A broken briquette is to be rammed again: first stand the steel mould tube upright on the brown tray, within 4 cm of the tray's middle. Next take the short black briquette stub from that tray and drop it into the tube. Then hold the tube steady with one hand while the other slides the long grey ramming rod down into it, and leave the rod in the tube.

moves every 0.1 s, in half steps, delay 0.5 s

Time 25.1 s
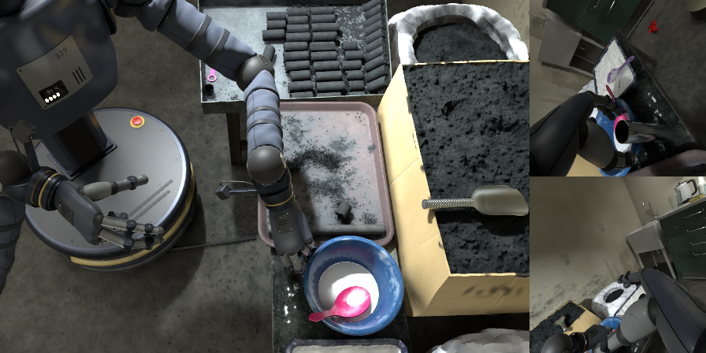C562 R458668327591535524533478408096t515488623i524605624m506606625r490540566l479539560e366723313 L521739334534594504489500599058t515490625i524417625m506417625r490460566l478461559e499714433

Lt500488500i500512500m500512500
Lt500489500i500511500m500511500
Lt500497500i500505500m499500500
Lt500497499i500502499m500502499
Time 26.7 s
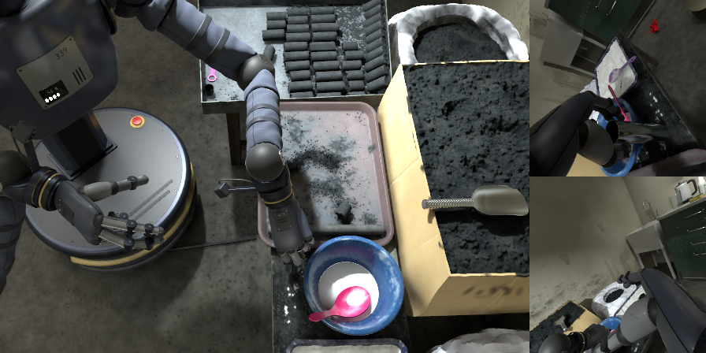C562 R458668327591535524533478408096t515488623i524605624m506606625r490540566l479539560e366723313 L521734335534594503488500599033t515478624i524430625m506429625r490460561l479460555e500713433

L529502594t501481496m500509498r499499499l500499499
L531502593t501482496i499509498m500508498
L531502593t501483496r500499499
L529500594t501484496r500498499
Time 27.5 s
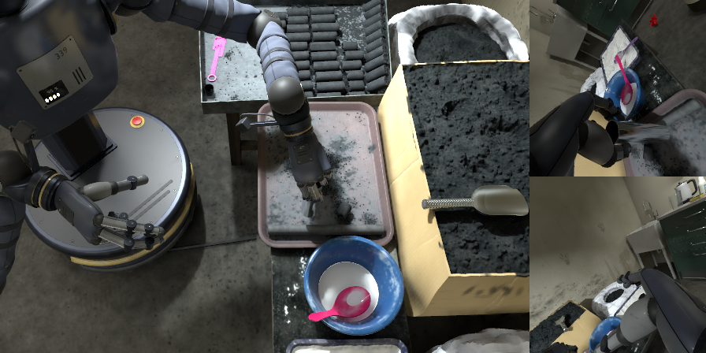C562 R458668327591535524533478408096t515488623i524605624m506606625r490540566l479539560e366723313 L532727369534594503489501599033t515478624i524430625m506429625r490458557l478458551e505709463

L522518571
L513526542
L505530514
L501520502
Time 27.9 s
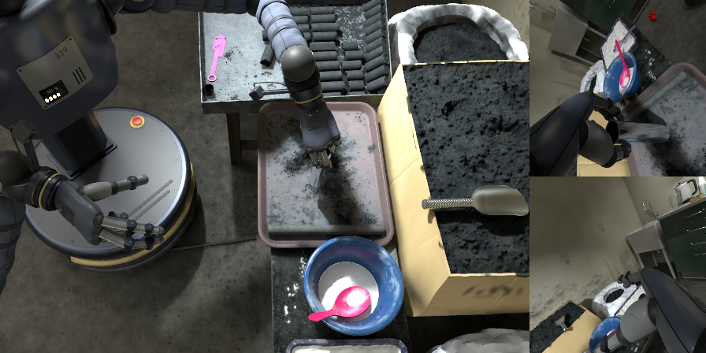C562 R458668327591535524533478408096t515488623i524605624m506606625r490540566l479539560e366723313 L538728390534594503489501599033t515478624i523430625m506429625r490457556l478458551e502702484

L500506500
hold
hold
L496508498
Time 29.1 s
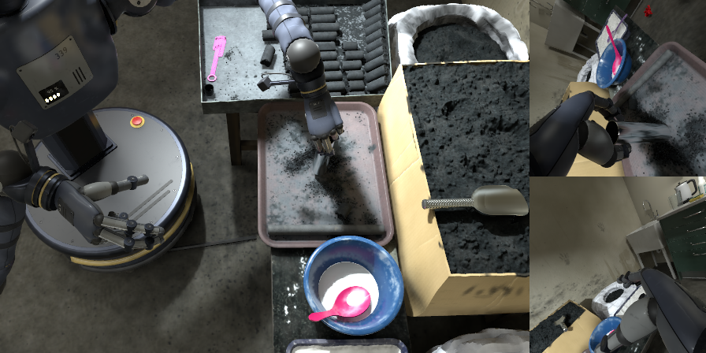C562 R458668327591535524533478408096t515488623i524605624m506606625r490540566l479539560e366723313 L542738401534594503489500599034t515478624i523430625m506429625r490457556l478458551e498694498

Lt500503500i499497500m500497500
Lt500504500i500496500m500496500
Lt500511500i500488500m500489500r500502504l501502502
Lt500509500r500501503l500501503
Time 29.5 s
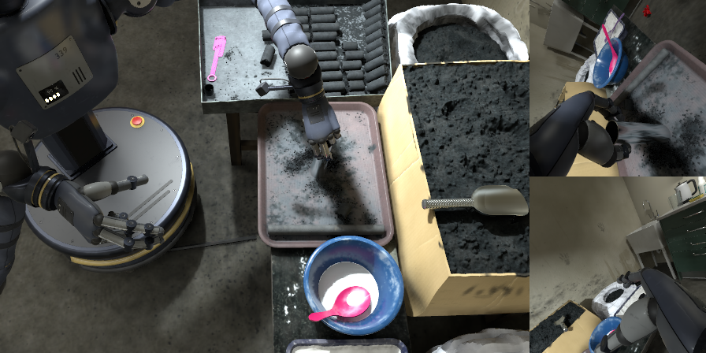C562 R458668327591535524533478408096t515488623i524605624m506606625r490540566l479539560e366723313 L541742401534594503489501599035t514479625i524429626m506429626r490457556l478458551e497696498

Li500493500r500502507l501502505
Lr500500504l500501503
L500496500r500500504
L500476500r500500502l500500502
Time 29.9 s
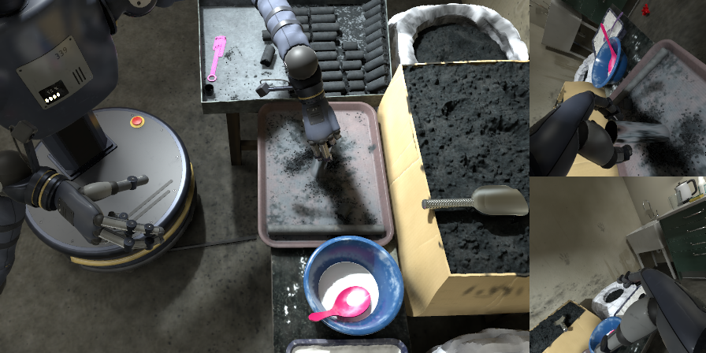C562 R458668327591535524533478408096t515488623i524605624m506606625r490540566l479539560e366723313 L541742401534594504489499599043t515483625i523425626m506425626r490457556l478458551e497696498

L500454497500498500500t500495500i500504500m500505500r500501503l501501504
L504444486500488500500r500501503
L509448474500478500500i500504500
L514468461500470500500t500497500m500502499
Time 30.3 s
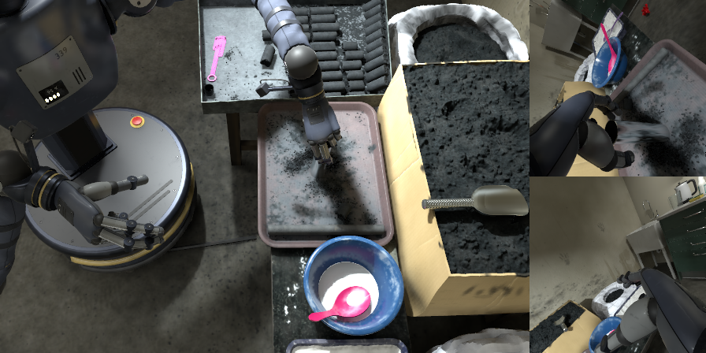C562 R458668327591535524533478408096t515488623i524605624m506606625r490540566l479539560e366723313 L541742401534594504489499599060t515491625i523416626m506416626r490459562l478460556e497696498

L516488457500464500500t501493499i500504500m500504499r500500498l500499498
L516498454500464500500t500499500i500501500m500500499r500500499l500499500
L516500454500464500500t500501500m500499500r500500501
L516502454500464500500r500500501l500500501
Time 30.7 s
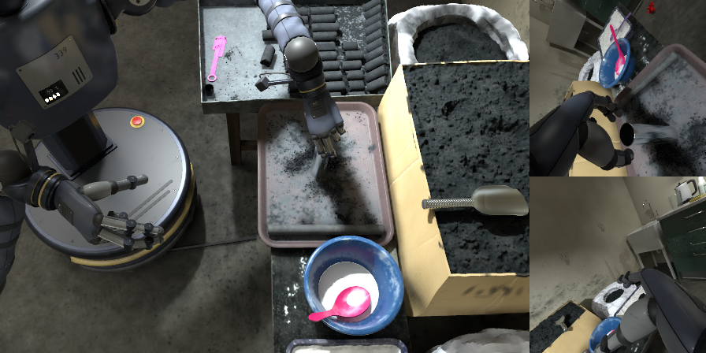C562 R458668327591535524533477408096t515488623i524605624m506606625r490540566l479539560e366723313 L541733399534594506483500599052t515487625i523419626m506420626r490460566l479461560e499695496

L517504456500462500500t500502500
L517510456500462497500
L516520454500464497500
L514538453502466499500
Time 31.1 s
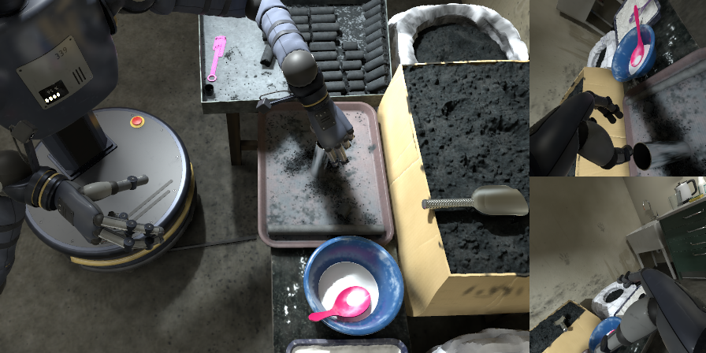C562 R458668327591535524533478408096t515488623i524605624m506606625r490540566l479539560e366723313 L545730390531594514459499591046t515483624i523422626m506422625r490460565l479461559e502704482

L516558451500466500500
L517578456500470500500
L515588463499474498500e481524448
L510578470500480497500
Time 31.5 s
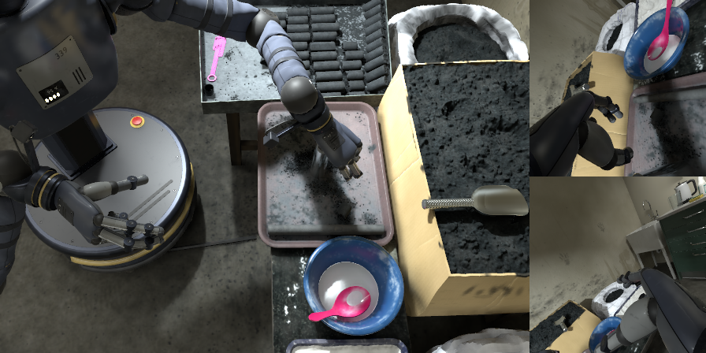C562 R458668327591535524533478408096t515488623i524605624m506606625r490540566l479539560e366723313 L548732381526594522435500576049t515486624i523421626m506421625r490460566l479461560e504710465

L507558478500486497500
L504530489
L500510497500498500500
hold
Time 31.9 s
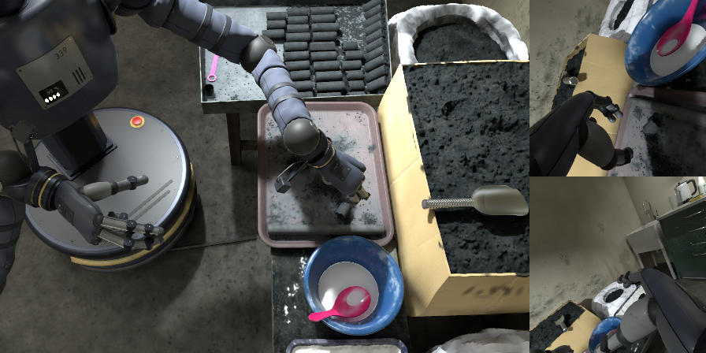C562 R458668327591535524533478408096t515488623i524605624m506606625r490540566l479539560e366723313 L551745371519594528419499558049t515486624i523421626m506421625r490460566l479461560e501715449

L500500500
L501502502
L503514503
L504526505500502500500
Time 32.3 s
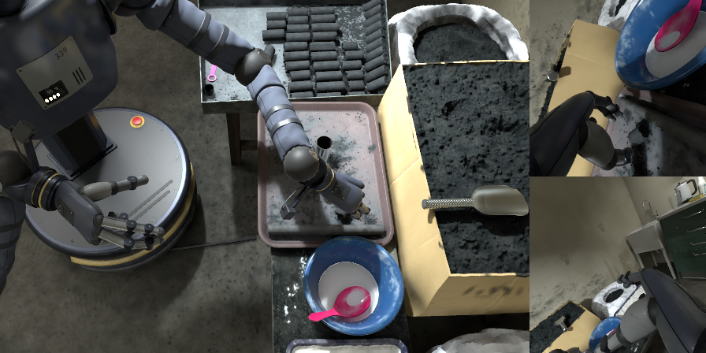C562 R458668327591535524533478408096t515488623i524605624m506606625r490540566l479539560e366723313 L553755367518594530414500551049t515486624i523421626m506421625r490460566l479461560e498718442

L507540508498504501500
L506548510t500499500i500501500
L506548510499502498500t500494500i500503500m500502500r500500499l500500499
L505542506t500499500i500501500m500500501r499500500l501500500
L502534506m500501500r500500501
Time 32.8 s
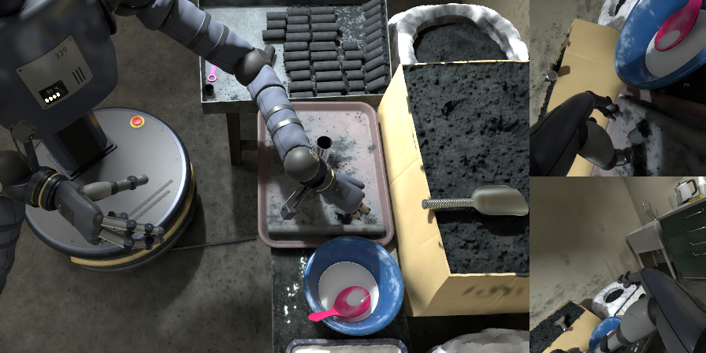C562 R458668327591535524533478408096t515488623i524605624m506606625r490540566l479539560e366723313 L553756368517594530414500551049t515486624i523421626m506421625r490460566l479461560e498719442

L501522504r500500501
L501512502t500501500
hold
hold
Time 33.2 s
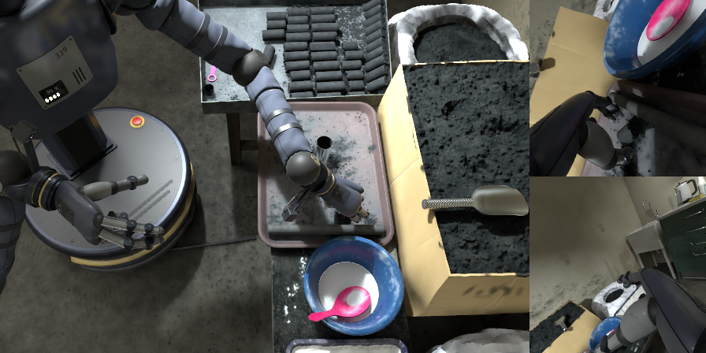C562 R458668327591535524533478408096t515488623i524605624m506606625r490540566l479539560e366723313 L554766369518594529415500553047t515484624i523422626m506421625r490460566l478461559e496721444

Lt500496500i501504500m500504500
Lt500488500i501512500m500512500
Lt500488500
Lt500492500i500508500
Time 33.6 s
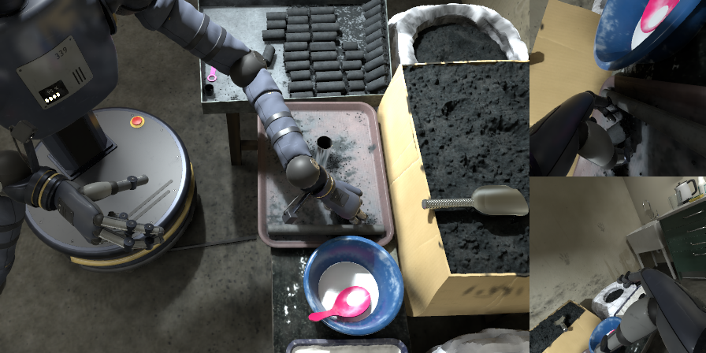C562 R458668327591535524533477408096t515488623i524605624m506606625r490540566l479539560e366723313 L555771370518594528415501553046t515484624i523423626m506422625r490460566l479461560e495723444

Lt501495499i499503499m500502499r500500499l500500499
Lt501488497i499507498m500506498r500500497l500500498
Lt502480494i499511497m500509497l500500497
Lr500500497
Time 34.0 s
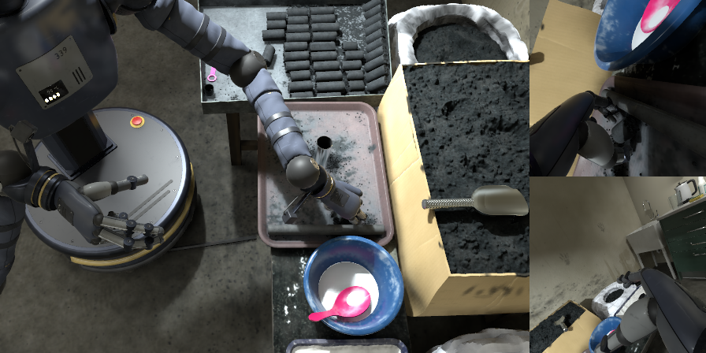C562 R458668327591534524533477408096t515488623i524605624m506606625r490540566l479539560e366723313 L555771370519594528415501553039t515480625i524426626m506427625r490460566l479461560e495723444

L498500501i499512497m500506498r500500497l501500497
L498486501r500500497
L500466500t502486496i498512497m500503499r500500497l501499498
L503440500497500503500t502492498i498509498m500500501r500500497l500500498
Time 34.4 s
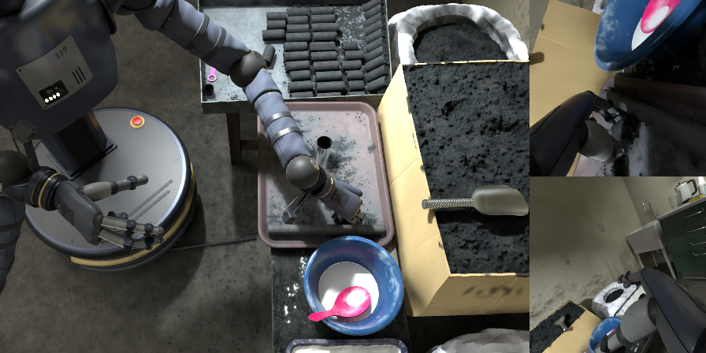C562 R458668327591535524533478408096t515488623i524605624m506606625r490540566l479539560e366723313 L555771370519594528415501553022t515472624i523433625m506435624r490460565l479461559e495723444

L501424502491500505500t502493499i498508499m500499501l500500498e522476516
L503422503482500510500t502494499m500499501r500499497l500500498
L503428503475500517500t502495499i498507498m500499500l500499498
L504436505470500521500t501497499i499506498m500498500
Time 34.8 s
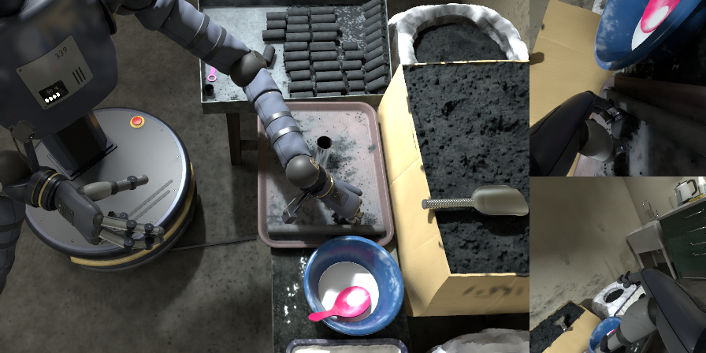C562 R458668327591535524533478408096t515488623i524605624m506606625r490540566l479539560e366723313 L555770370518594529415500553016t514468623i525433626m506441623r490460561l479461555e495722445

L502440506469500519500t501498500i499505499m500497501r499498500l500499500
L502444506470500518500r499499502l500500502
L504444505470500518500t501496499
L504444505469498519500r500500502
